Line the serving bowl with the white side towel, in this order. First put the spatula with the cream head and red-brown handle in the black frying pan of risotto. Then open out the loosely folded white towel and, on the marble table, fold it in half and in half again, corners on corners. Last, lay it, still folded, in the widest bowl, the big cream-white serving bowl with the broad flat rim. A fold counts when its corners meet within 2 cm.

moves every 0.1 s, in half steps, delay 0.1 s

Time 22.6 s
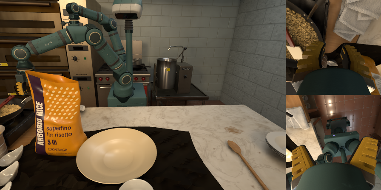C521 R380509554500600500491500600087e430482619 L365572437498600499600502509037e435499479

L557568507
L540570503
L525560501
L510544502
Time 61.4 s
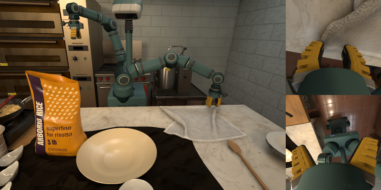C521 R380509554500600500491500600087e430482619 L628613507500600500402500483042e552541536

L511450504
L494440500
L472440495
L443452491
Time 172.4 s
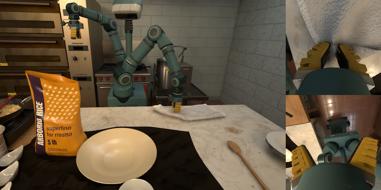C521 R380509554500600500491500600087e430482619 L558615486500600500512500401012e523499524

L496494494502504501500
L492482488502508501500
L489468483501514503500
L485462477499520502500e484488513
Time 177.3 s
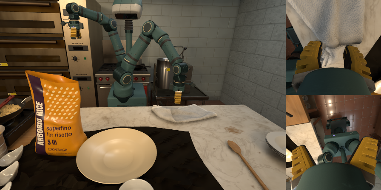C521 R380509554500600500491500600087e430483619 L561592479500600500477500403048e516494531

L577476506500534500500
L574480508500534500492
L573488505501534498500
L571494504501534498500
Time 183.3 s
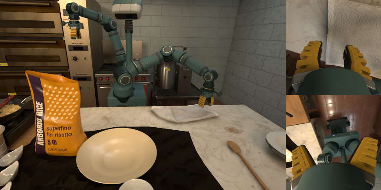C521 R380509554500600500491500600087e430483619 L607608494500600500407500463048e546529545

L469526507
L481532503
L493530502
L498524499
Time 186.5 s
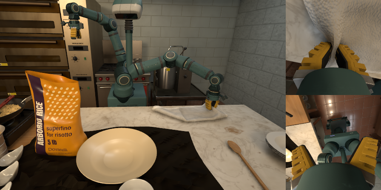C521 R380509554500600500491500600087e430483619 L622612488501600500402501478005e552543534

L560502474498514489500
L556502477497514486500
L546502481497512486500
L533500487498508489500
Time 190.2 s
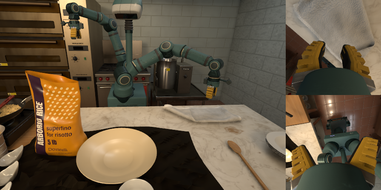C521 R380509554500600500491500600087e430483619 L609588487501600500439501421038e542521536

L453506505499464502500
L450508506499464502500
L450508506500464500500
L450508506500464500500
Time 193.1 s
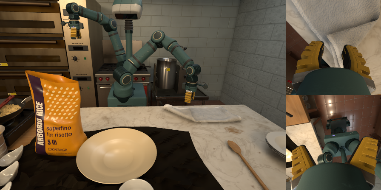C521 R380509554500600500491500600087e430483619 L579598490500600500436500423042e530508545

L498508499500534500500
L498508499500534500500
L498510499500534500500
L497510501500534500500
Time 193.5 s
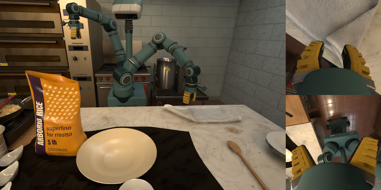C521 R380509554500600500491500600087e430483619 L579600490500600500418500442042e532511547

L498508499500534500500
L498508499500534500500
L498508499502534501500e511520515
L499508502502534501500e511520515
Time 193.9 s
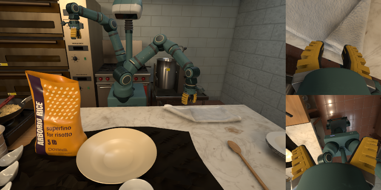C521 R380509554500600500491500600087e430483619 L578602489500600500406500466042e534514550

L500508500500534500500
L498510499500534500500
L498510499500532500500
L498514499500530500500
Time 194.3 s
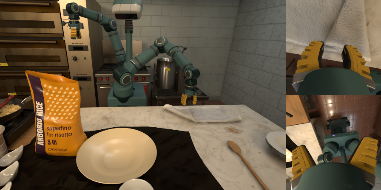C521 R380509554500600500491500600087e430483618 L578604489500600500401500488042e536518552

L500524500500520500500
L500534500500510500500
L500536500500506500500
L500534500
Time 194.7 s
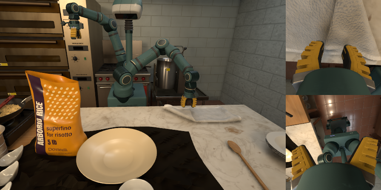C521 R380509554500600500491500600087e430483619 L578610489500600500400500502042e539521552

L500524500
L497516501500498500485
L499510502
L499506502500500500490
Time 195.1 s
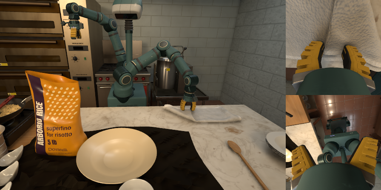C521 R380509554500600500491500600087e430483619 L578614490500600500400500502042e540523552

L501504503500500500490
L500504504500500500490
L500504504500500500490
L500504504500500500490
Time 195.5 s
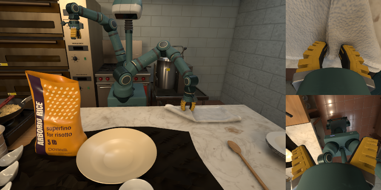C521 R380509554500600500491500600087e430483619 L578615490499600500400499502034e540523552

L501504503501500498490
L499504502501500498490
L500504500500500500490
L502504501500500500490
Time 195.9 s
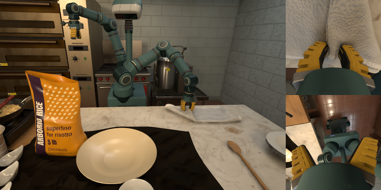C521 R380509554500600500491500600087e430483619 L578615490499600500400499502026e540523552

L502504501500500500490
L502504501501500498490
L503504499501500498491
L500504500500500500491
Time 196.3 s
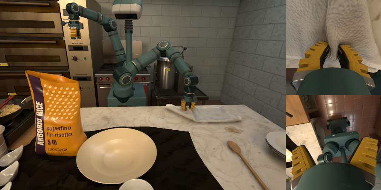C521 R380509554500600500491500600087e430483619 L578615491499600500400499502019e540523552

L500504500498500499491
hold
L502502501501500498494
L503504499500500500494
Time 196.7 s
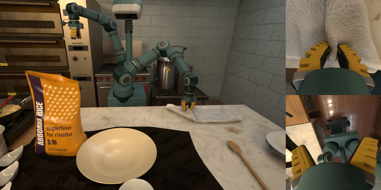C521 R380509554500600500491500600087e430483619 L578615491499600500400500502012e540523553

L503504499500500500494
hold
hold
hold
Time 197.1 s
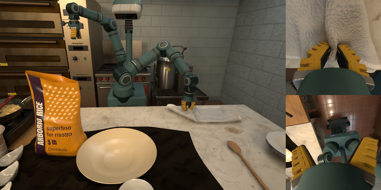C521 R380509554500600500491500600087e430483619 L578615490499600500400499502008e540523552

L499498497
L495490496501498498500
L492480493501494498490
L490472487500490500500
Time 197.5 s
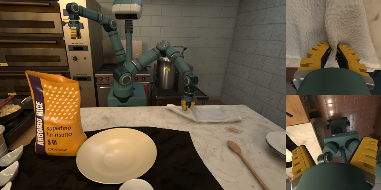C521 R380509554500600500491500600087e430483619 L577612490500600500400500500008e539521552

L487466484500484500500
L485466483501480498500
L483468483500478500500
L482474485500476500500e488480493
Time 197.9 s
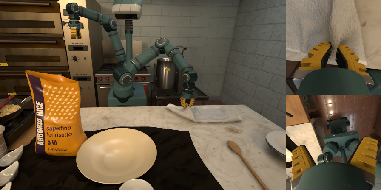C521 R380509554500600500491500600087e430483619 L574605486501600500401501486005e535515549

L487482489500480500500e491486494
L492488493500488500500
L495494496499494502500
hold
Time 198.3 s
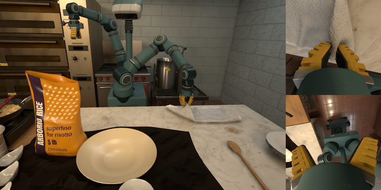C521 R380509554500600500491500600087e430483619 L571602484500600500403500476005e534513548

hold
L497498497500494500500
L490492492500488500500
L482486485500482500500
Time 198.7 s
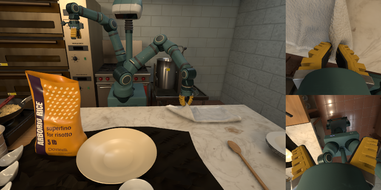C521 R380509554500600500491500600087e430483619 L570601483500600500404500472005e533512547

L478480479500474500500
L473476475500468500500
L470476473500466500500
L470480473500466500500
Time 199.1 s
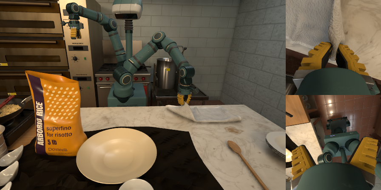C521 R380509554500600500491500600087e430483619 L566597479500600500411500454005e529506542

L472486474500466500500
L472494472498466499500
L470502471498466499500
L470510473500466500500
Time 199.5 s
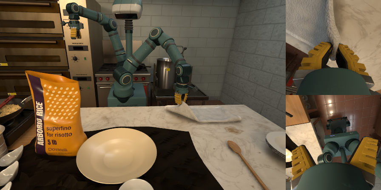C521 R380509554500600500491500600087e430483619 L559595473501600500426500433005e524500534

L469514471499464502500
L470514471499466502500
L470516473500466500500e489492461
L472520474500466500500e491494462
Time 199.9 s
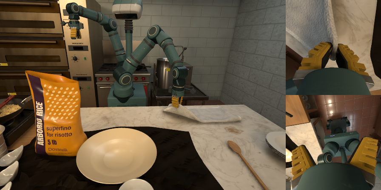C521 R380509554500600500491500600087e430483619 L552598466500600500448500415004e522498526

L473526476500466500500e491496458
L474532479500468500500e491500458
L474536479500468500500e495502457
L476536480500468500500e497504458
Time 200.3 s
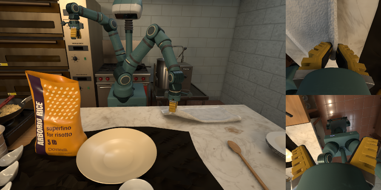C521 R380509554500600500491500600087e430483619 L546605460500600500471500404004e521498516

L479530483498472499500
L484524487498480499500
L490516492500486500500
L495506496
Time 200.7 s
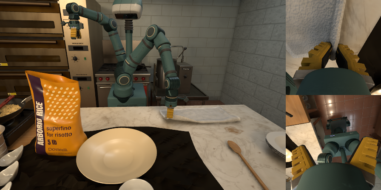C521 R380509554500600500491500600087e430482619 L542611457500600500487500401004e520499509

hold
hold
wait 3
L500500500500500500536
hold
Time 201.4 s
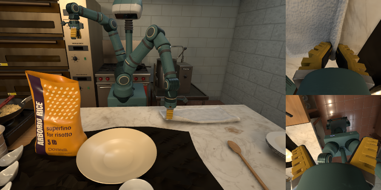C521 R380509554500600500491500600087e430482619 L542611457500600500487500401004e520499509

hold
hold
hold
hold
hold
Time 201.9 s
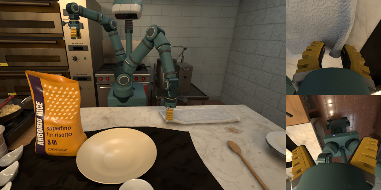C521 R380509554500600500491500600087e430482619 L542611457500600500488500401038e520499509

L500502496
L498502489
L498500478
L498498467
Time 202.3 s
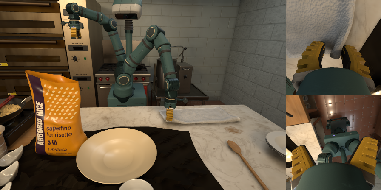C521 R380509554500600500491500600087e430482619 L542611455500600500488500401038e520500508

L496490462
L496480462500502500500
L496462471500508500500
L498444482500516500508
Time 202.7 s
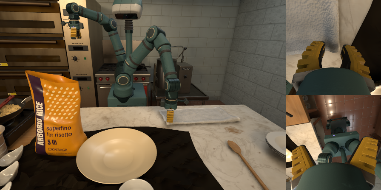C521 R380509554500600500491500600087e430483619 L541608448500600500486500401038e519500505

L500444500500526500500
L500452515500534500500
L501468524500536500500
L501484526500536500500
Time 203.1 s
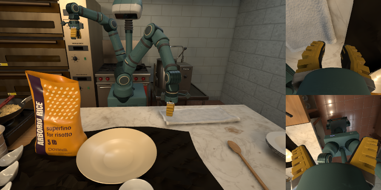C521 R380509554500600500491500600087e430482619 L541596449501600500463500407047e517496512

L500492528500536500500
L502494529502536501500e514504540
L502494529502534501500
L500494528500534500500
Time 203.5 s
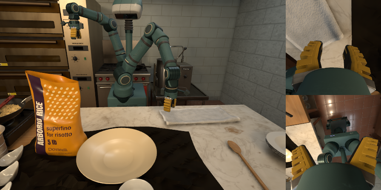C521 R380509554500600500491500600087e430483619 L541594454500600500441500419047e519496520

L500494528500536500500
L500494528500536500500
L502494529500536500500
L502492529502536501500
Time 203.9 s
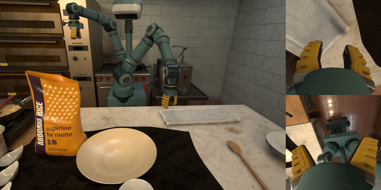C521 R380509554500600500491500600087e430483619 L541593462501600500419500441047e520497529

L499492530502536501500
L500494528500536500500
L502494527500534500500
L501494526499532502500
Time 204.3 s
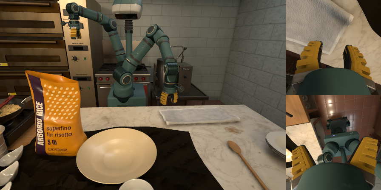C521 R380509554500600500491500600087e430483619 L541591468501600500406501465047e522498537

L500496522500526500500e510512534
L500498515502518501500
L500498506502508501500
L500500500500502500500
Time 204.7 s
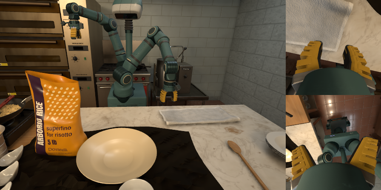C521 R380509554500600500491500600087e430482619 L541590471500600500402500479047e523500543

L500500500
L500500500500500500500
L500500500500500500496
L502512501
L501530503
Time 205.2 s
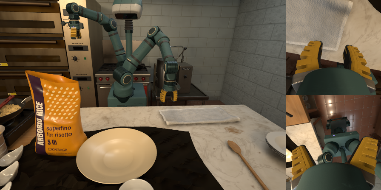C521 R380509554500600500491500600087e430482619 L541591471500600500402500479047e523501542

L503552503500502500500
L505570504
L505574504500502500500
L505570504500502500500e530528477
